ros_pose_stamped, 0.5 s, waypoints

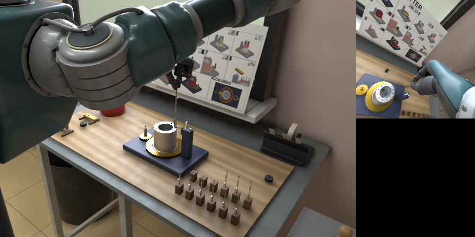R 510 -66 272, 11 -6 -99, 92 -36 12, 0, tips 15 41 124, 16 53 126, 6 45 63, -10 42 56, -22 42 51. Base. Camera -275 -455 636, 79 38 -48, 45 -89 4
pose: {position: {x: 0.5099, y: -0.0657, z: 0.2719}, orientation: {x: 0.825, y: 0.562, z: 0.028, w: 0.053}}
gripper: {position: 0.0000}
thumb: {thumb_x: 0.0145, thumb_y: 0.0413, thumb_z: 0.1242}
index: {index_x: 0.0164, index_y: 0.0525, index_z: 0.1256}
middle: {middle_x: 0.0063, middle_y: 0.0452, middle_z: 0.0625}
ring: {ring_x: -0.0103, ring_y: 0.0422, ring_z: 0.0560}
little: {little_x: -0.0218, little_y: 0.0418, little_z: 0.0506}
base: {forward: 0.0000, left: 0.0000, turn_left: 0.000}

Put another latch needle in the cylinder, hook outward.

pose: {position: {x: 0.5121, y: -0.0603, z: 0.2283}, orientation: {x: 0.812, y: 0.580, z: 0.032, w: 0.049}}
thumb: {thumb_x: 0.0168, thumb_y: 0.0541, thumb_z: 0.1191}
index: {index_x: 0.0184, index_y: 0.0396, index_z: 0.1206}
middle: {middle_x: 0.0063, middle_y: 0.0447, middle_z: 0.0626}
ring: {ring_x: -0.0106, ring_y: 0.0425, ring_z: 0.0558}
little: {little_x: -0.0211, little_y: 0.0410, little_z: 0.0513}
base: {forward: 0.0000, left: 0.0001, turn_left: 0.000}
